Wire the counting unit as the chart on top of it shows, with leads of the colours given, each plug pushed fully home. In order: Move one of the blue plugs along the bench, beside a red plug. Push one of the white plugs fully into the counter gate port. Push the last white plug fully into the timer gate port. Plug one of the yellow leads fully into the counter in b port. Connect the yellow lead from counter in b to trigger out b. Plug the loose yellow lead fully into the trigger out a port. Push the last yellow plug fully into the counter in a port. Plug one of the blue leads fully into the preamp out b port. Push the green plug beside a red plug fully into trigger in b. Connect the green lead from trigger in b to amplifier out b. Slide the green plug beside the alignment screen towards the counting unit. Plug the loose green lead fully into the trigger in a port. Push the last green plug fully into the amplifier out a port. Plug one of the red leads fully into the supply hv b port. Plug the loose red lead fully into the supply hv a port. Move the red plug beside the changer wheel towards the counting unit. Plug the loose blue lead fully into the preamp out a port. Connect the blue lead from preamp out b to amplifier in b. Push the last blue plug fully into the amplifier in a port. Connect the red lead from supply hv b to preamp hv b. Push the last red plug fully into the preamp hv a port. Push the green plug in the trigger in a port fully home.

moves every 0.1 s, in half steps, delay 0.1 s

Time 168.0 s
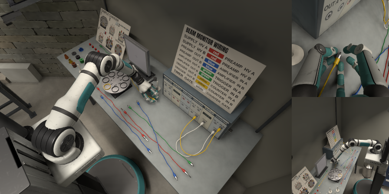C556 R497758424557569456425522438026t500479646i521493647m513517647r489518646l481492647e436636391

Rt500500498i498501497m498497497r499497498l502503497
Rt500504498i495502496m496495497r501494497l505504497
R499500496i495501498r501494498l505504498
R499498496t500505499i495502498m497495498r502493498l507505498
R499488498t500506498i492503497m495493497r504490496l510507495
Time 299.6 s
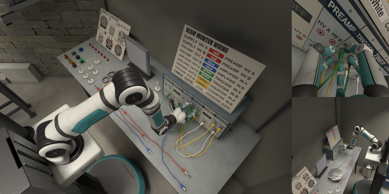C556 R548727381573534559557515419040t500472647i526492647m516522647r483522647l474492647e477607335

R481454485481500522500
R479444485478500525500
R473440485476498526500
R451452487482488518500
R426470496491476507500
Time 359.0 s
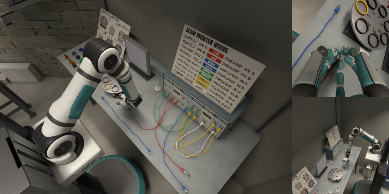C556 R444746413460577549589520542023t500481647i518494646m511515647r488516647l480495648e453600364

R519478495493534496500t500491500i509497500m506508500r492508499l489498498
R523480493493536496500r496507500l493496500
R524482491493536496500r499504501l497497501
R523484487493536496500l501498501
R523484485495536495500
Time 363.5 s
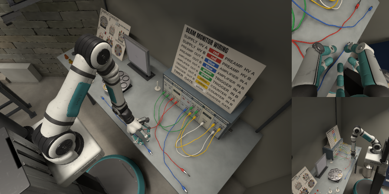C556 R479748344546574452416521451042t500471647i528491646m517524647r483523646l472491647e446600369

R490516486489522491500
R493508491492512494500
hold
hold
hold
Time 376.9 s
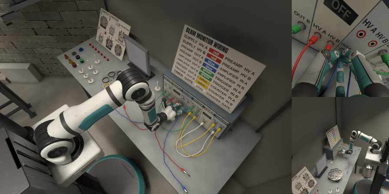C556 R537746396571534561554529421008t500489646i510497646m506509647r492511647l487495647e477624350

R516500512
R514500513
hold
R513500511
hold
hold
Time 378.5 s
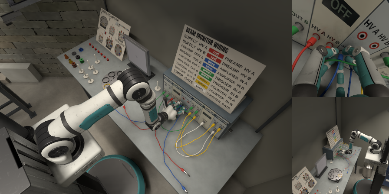C556 R538746398571534562554529421025t500479647i520494647m512517646r488517647l481494647e478624350

R493498491t500501500i498500500l501500500
R488498487
R485496485
R483498484t500502500i499501500m500499500r501499500l501501500
R481498485t500504500i497501500m498497500r502497500l503501500
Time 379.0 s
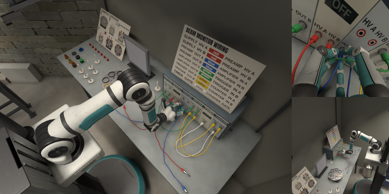C556 R535746395571534562554529421024t500480647i519494647m512516646r488516647l481494647e478624350

R478498481t500507497i490503495m495493496r506492496l510503495
R474500474497500503500t500501500i499501500m499500500r501499500l501500500
R465500466494500508500t500501500i498501500m499499500r501499500l502500500
R457500460491500511500t500505498i493503497m496494497r504495497l506502497
R454504457487500514500t500515491i480507487m488483487r512483487l520507487
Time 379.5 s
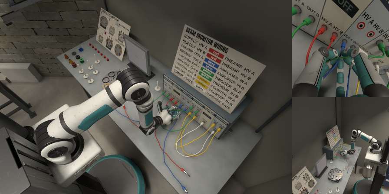C556 R528746389570539560553529420016t500484646i515495646m509514646r491512646l485495646e478621348

R454506457484500517500t500500501i500500501m500500501r500500501l500500501
R454506457481500520500t500497502i503498502m502503502r498503502l497499502
R455504459481500522500t500495503i504498502m502505503r496505503l495498503
R463498467485500519500t500497501i503499501m502503502l497499501
R474498474486500516500t500493501i506498501m504505502r496506502l493498501
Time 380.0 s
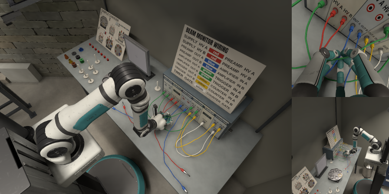C556 R516748378561559553549525416013t500486646i514495646m509512645r492511645l487496646e475610343

R482498480487500514500t500497500i502499501m501502501r498502501l497499501
R480496481487500514500t500495500i505498500m503504501r497504501l494498501
R476496480487500514500t500494500i507498499m503505500r496505500l491497500
R473492477487500514500t500491500i511496499m506508500r494508500l487495500
R469490471487500514500t500489500i514495499m507509500r493510500l484494499
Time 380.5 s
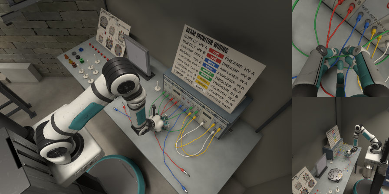C556 R510748372552572545545521413027t500478647i522493647m512517647r488517647l479493646e471602341

R468480470491500511500t500491500i514495499m506508500r494508500l485495499
R469470471493500506500t500499500i502500500m501501500r499501500l499500500
R472454475495500504500t500501500i497501501m499500500r500501500
R477446479i494502501m499499500r501499500
R488462487
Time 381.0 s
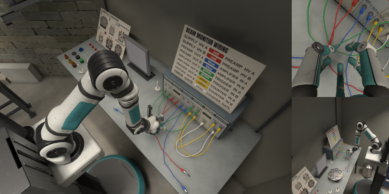C556 R501738364547579539544518412042t500471647i530490647m517524647r483524647l470490646e462587335

Rl502501500
hold
hold
R499498498
hold
hold
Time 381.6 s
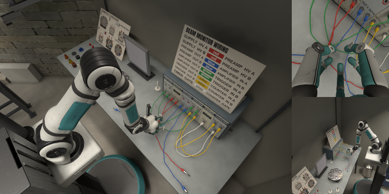C556 R501737364547579539544518412042t500471647i528491647m517524647r483524647l472491646e461586334

hold
R500492494502510499500
R502486487501522498500
R505486474501530498500
R508490462499534498500
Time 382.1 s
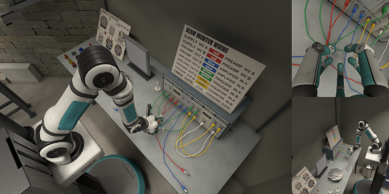C556 R501735361553578533532518407042t500471647i528491647m517524647r483524647l472491646e458585335

R513492452499536498500
R514494448499536498500
R516498441497536497500
R517500437497536497500
R517502437498536499500
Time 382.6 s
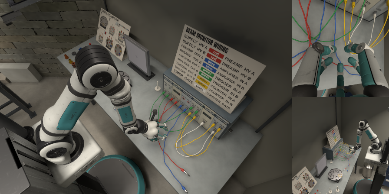C556 R505734348561578515503517401042t500471647i528491647m517524647r483524647l472491646e458584334

R520504438499536498500
R521504436499536496500
R521506434497536497500
R520508432497536497500
R522510431497536497500
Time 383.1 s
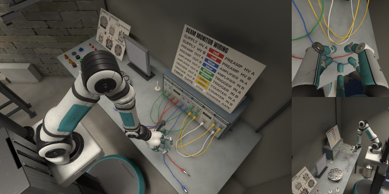C556 R512736328564576491467516407042t500471647i528491647m517524647r483524647l472491646e463587330

R521510434497536497500
R520512438499536496500
R518514439499536496500
R518516441497536497500
R517516443496536495500
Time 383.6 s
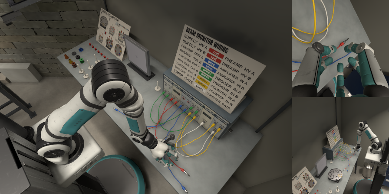C556 R517739311560574470441517421042t500471647i528491647m517524647r483524647l472491646e468591327

R518518445498536494500
R519520449498536494500
R518522453498536494500
R515526458500536494500
R512528463501534496500
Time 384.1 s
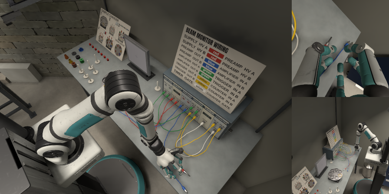C556 R522745297550571450418519445042t500471647i528491647m517524647r483524647l472491646e475599325

R509528473499530496500
R506524484499526496500
R502512493
R499502498499504498500
hold
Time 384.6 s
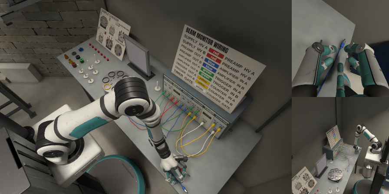C556 R524751292540570441409522464042t500471647i528491647m517524647r483524647l472491646e480607325

hold
R508500485
R518500470500498500500
R523500462502496499500
R521500463502496499500
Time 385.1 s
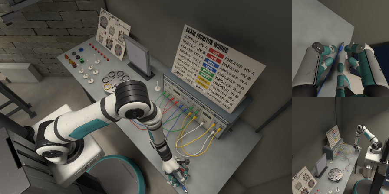C556 R526751287541569441410522463042t500471647i528491647m517524647r483524647l472491646e480608322

R519500465500496500500
R518502468500496500500
R516508475
R510514483
R505518490
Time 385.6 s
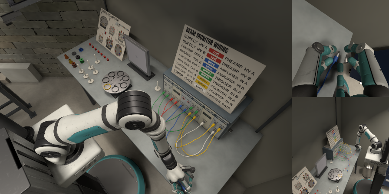C556 R532753279542570442411522461042t500471647i528491647m517524647r483524647l472491646e482610314

R501516496
R498512499
R498506501t500502500i498501500m499498500r501499500l501500500
R498504501t500505500i495502500m497496500r502496500l504501500
R498506499t500508500i492503500m495493500r504494501l506503501
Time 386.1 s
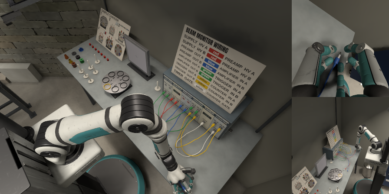C556 R532757279542570442411522461038t500473647i527491647m516522647r485522646l475491646e484614314

R498506499t500510500i490503500m494491500r505492501l508504501
R499506498t500502499i497501499m498497499r500499500l500501500
R499504498t500505498i493502497m496494497r502495497l504503498
Rt500505498i493502497m496494497r502494497l505503498
hold
